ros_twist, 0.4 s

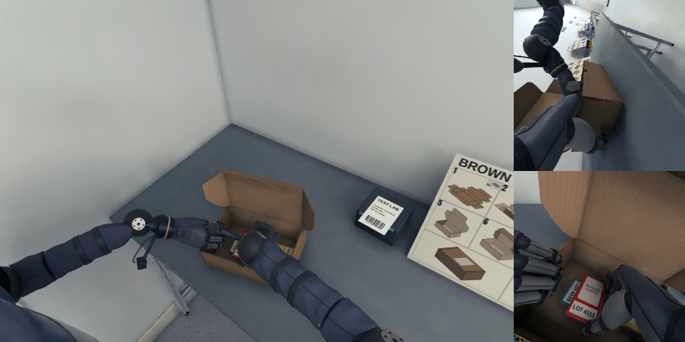R 521 26 875, -2 26 -96, 99 10 1, 57, tips 16 -3 125, 15 94 127, 6 44 63, -10 42 57, -22 41 51. L 494 137 879, 62 -17 -76, 2 98 -20, 18, tips 15 -32 124, 21 -68 126, 4 -62 125, -12 -63 122, -28 -65 109. Base. Camera 114 -277 1655, 61 39 -69, 47 -88 -9

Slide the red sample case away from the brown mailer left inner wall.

right_twist: {linear: {x: 0.000, y: 0.000, z: 0.000}, angular: {x: 0.00, y: 0.00, z: 0.00}}
right_gripper: {position: 0.042}
right_thumb: {thumb_x: 0.000, thumb_y: 0.000, thumb_z: 0.000}
right_index: {index_x: 0.000, index_y: 0.000, index_z: 0.000}
right_middle: {middle_x: 0.000, middle_y: 0.000, middle_z: 0.000}
right_ring: {ring_x: 0.000, ring_y: 0.000, ring_z: 0.000}
right_little: {little_x: 0.000, little_y: 0.000, little_z: 0.000}
left_twist: {linear: {x: 0.000, y: -0.004, z: 0.011}, angular: {x: -0.55, y: -0.06, z: 0.02}}
left_gripper: {position: 0.014}
left_thumb: {thumb_x: 0.000, thumb_y: -0.002, thumb_z: -0.002}
left_index: {index_x: 0.000, index_y: 0.000, index_z: 0.000}
left_middle: {middle_x: 0.000, middle_y: 0.001, middle_z: 0.001}
left_ring: {ring_x: 0.000, ring_y: 0.003, ring_z: 0.001}
left_little: {little_x: -0.001, little_y: -0.002, little_z: 0.001}
cmd_vel: {linear: {x: 0.000, y: 0.000}, angular: {z: 0.000}}
